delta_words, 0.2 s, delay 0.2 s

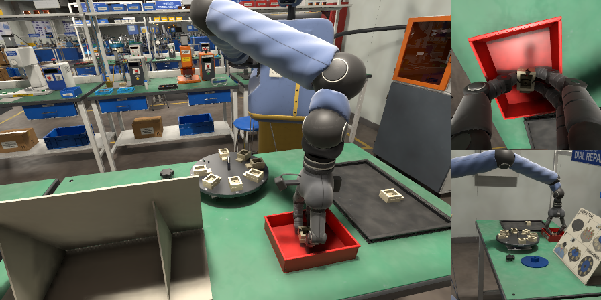R 179 435 410, 0 100 0, 8 0 100, 28, tips 0 -25 176, 15 25 177, -15 25 178. Camera 473, -2 46 89, 100 4 0

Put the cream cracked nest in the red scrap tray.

R down 5 away 1 close 14t500525490i500480493m500480493
